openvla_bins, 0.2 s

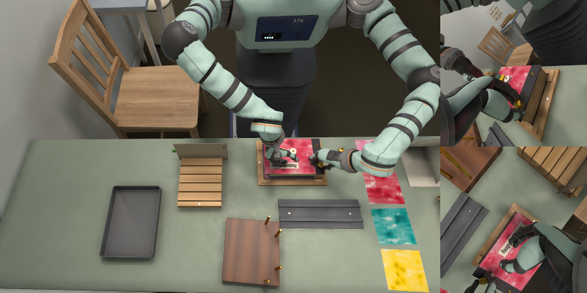R 213 45 850, 83 41 39, -51 27 82, 35, tips 12 15 104, 20 63 105, 5 63 105. L 313 58 859, 5 45 89, 86 44 -26, 16, tips 13 -25 104, 20 -54 106, 5 -53 105. Base. Camera 883, -5 -45 -89

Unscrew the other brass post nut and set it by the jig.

127 128 128 128 128 128 128 128 128 128 128 128 128 128 128 128 128 129 128 128 132 136 37 128 126 128 128 128 128 128 126 128 128 128 128
